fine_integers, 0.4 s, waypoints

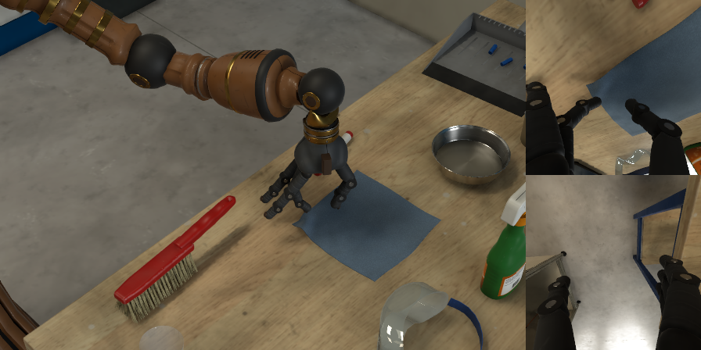R 699 -237 1005, 0 0 -100, 0 100 0, 126, tips 0 -75 145, 23 74 147, 0 74 147, -23 74 147. L 661 479 932, 10 -7 -99, 61 80 0, 35, tips 0 27 145, 23 -97 134, 0 -26 147, -23 -97 134. Camera 1366 -373 2056, -51 51 -69, 72 70 -1
69856,-23672,100465,-9,-31404,1,12610,0,-7529,14510,2303,7361,14675,0,7361,14675,-2303,7361,14675,66110,47888,93172,9672,28618,-538,3477,0,2696,14493,2303,-9731,13376,0,-2551,14675,-2303,-9733,13374

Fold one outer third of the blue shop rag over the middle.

69848,-23668,100450,-15,-31411,6,12610,0,-7528,14510,2303,7361,14675,0,7361,14675,-2303,7361,14675,64734,46300,90984,11388,28103,-797,3558,0,2761,14485,2303,-10128,13078,0,-2571,14673,-2303,-10130,13077
